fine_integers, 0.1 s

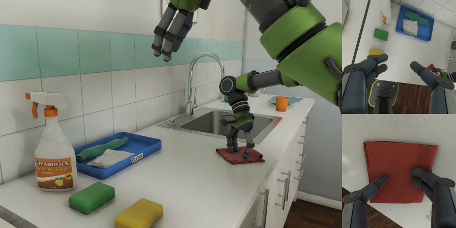R 569 -284 19, 2 0 -100, 83 -56 2, 47, tips 0 -32 145, 12 32 147, -12 32 147. L 602 132 380, 46 -12 -88, 14 -97 21, 44, tips 0 31 145, 12 -30 147, -12 -30 147. Base. Camera 282 627 381, 52 -82 -24, -84 -54 1
56934,-28412,1905,27603,14710,274,4675,0,-3177,14547,1152,3209,14707,-1152,3207,14667,60233,13207,37965,28766,2699,6896,4414,0,3126,14537,1152,-2970,14676,-1151,-3026,14654,0,0,0

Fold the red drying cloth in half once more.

56054,-28302,1600,25734,17724,185,4919,0,-3472,14557,1152,3163,14729,-1151,3291,14687,60255,13180,37959,28766,2700,6891,4463,0,3132,14533,1152,-2979,14670,-1152,-2995,14648,2,18,0
